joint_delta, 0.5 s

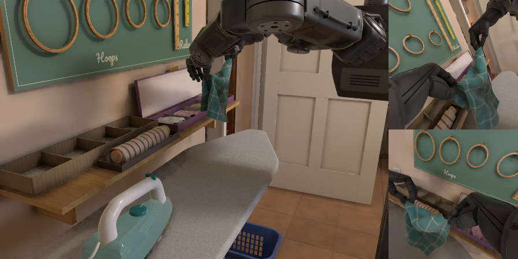R joints 79 37 -70 129 47 -73 89, 469 15 1245, 11 48 -87, 97 14 20, 0, tips 10 36 105, 17 41 105, 2 39 106, -11 38 102, -23 40 92. L joints 134 69 -145 121 -32 12 143, 481 167 1207, 12 -50 -86, -71 56 -43, 0, tips 14 -37 104, 19 -47 106, 4 -44 105, -10 -39 102, -23 -40 92. Torso joints 869. Base. Camera -1 1079 1366, 47 -83 -30, -87 -50 0

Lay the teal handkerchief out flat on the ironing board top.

R545485463500495469504500t505523490i499487494m502493497r500500500l500500500 L508497481508465479548500t500493497i499508497m500503498r500500500l500500500 T501 B500500500
